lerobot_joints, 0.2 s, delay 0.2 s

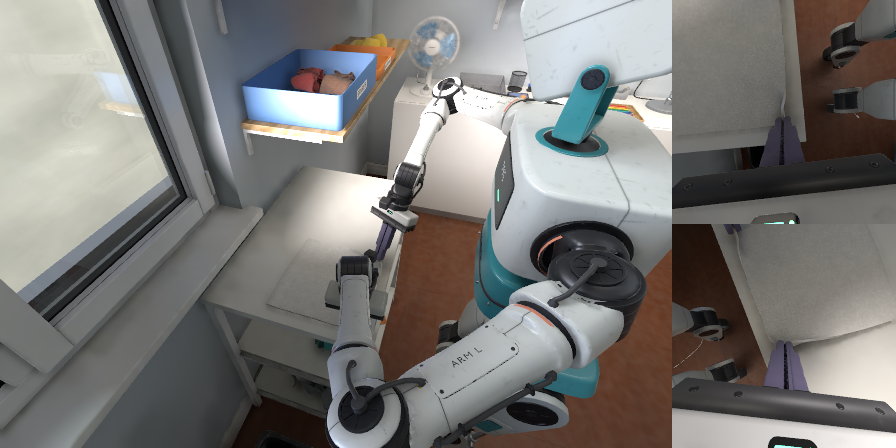R joints 86 46 -116 123 -118 49 25, 379 -105 811, 17 30 -94, 87 -49 0, 3. L joints 76 48 -101 117 -106 66 -15, 372 140 808, 1 -18 -98, -100 -5 -1, 3. Torso joints 375. Base. Camera 254 578 1545, 27 -70 -66, -94 -34 -2
{"right_j1.pos": 85.8, "right_j2.pos": 46.2, "right_j3.pos": -116.1, "right_j4.pos": 123.1, "right_j5.pos": -118.5, "right_j6.pos": 49.0, "right_j7.pos": 25.4, "right_grip.pos": 2, "left_j1.pos": 76.1, "left_j2.pos": 47.6, "left_j3.pos": -101.0, "left_j4.pos": 117.3, "left_j5.pos": -106.2, "left_j6.pos": 65.9, "left_j7.pos": -15.1, "left_grip.pos": 2, "t1.pos": 375.1, "forward.pos": 0.0, "left.pos": 0.0, "turn_left.pos": 0.0}

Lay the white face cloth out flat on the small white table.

{"right_j1.pos": 86.3, "right_j2.pos": 46.5, "right_j3.pos": -115.9, "right_j4.pos": 123.5, "right_j5.pos": -117.9, "right_j6.pos": 49.3, "right_j7.pos": 25.1, "right_grip.pos": 22, "left_j1.pos": 76.5, "left_j2.pos": 47.7, "left_j3.pos": -100.7, "left_j4.pos": 117.9, "left_j5.pos": -105.7, "left_j6.pos": 66.4, "left_j7.pos": -14.8, "left_grip.pos": 21, "t1.pos": 375.1, "forward.pos": 0.0, "left.pos": 0.0, "turn_left.pos": 0.0}
